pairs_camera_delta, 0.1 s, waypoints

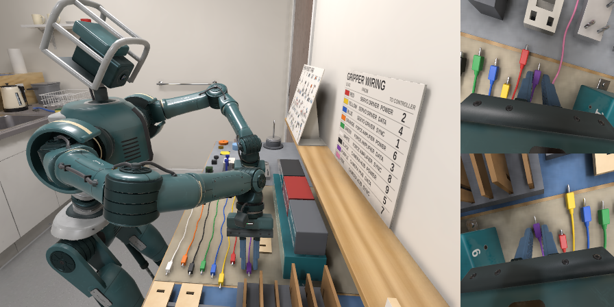R 48 273 648, -1 100 3, -100 -1 7, 18. L 73 128 1022, 3 76 65, 100 0 -4, 18. Base. Camera 506, -1 -93 -36

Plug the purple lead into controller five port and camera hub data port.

R: position x=+0 y=+4 z=+1 rotation rx=+0.0 ry=+0.0 rz=-0.1 | L: position x=+0 y=+4 z=+1 rotation rx=-0.1 ry=-0.2 rz=-0.4 | base forward=+0 left=+0 turn_left=+0.0
